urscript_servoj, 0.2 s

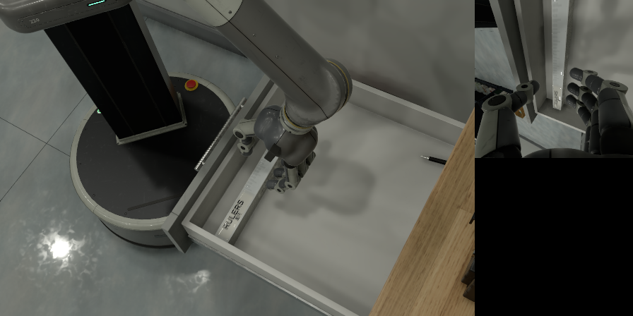R joints -35 57 10 82 -42 77 -12, 492 322 114, -15 -37 -92, 68 64 -37, 53, tips 0 -40 175, 30 38 178, 0 37 178, -30 38 178. Torso joints 830. Camera 1000 298 1091, -48 -2 -88, 23 96 -15
servoj([-0.6114, 0.9962, 0.1804, 1.4294, -0.7363, 1.3357, -0.2024])
rq_move(166)
set_thumb([0.000, -0.040, 0.175])
set_index([0.030, 0.038, 0.178])
set_middle([0.000, 0.037, 0.178])
set_ring([-0.030, 0.038, 0.178])
set_torso([0.830])

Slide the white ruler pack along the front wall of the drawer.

servoj([-0.6204, 0.9536, 0.1770, 1.3852, -0.7509, 1.4448, -0.2684])
set_index([0.030, 0.037, 0.179])
set_middle([0.000, 0.036, 0.177])
set_ring([-0.030, 0.037, 0.178])
